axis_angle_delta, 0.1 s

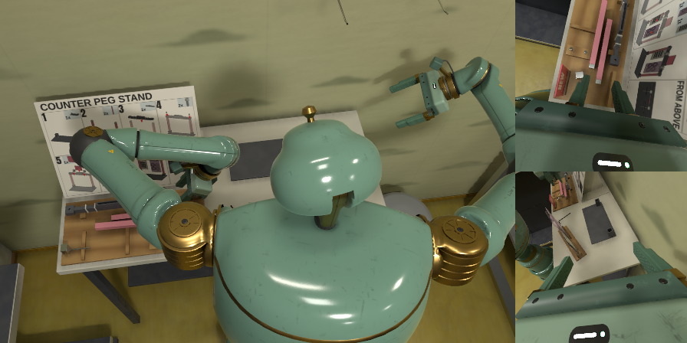R 543 -237 230, -4 82 -57, 100 5 0, 110. L 302 332 126, -11 56 -82, 98 19 0, 41. Base. Camera -277 90 1232, 51 3 -86, 6 -100 0

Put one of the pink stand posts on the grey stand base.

right position: 0.0 0.0 0.0
left position: -0.2 1.1 -2.5; gripper: 2.5
base: 0.0 0.0 0.0
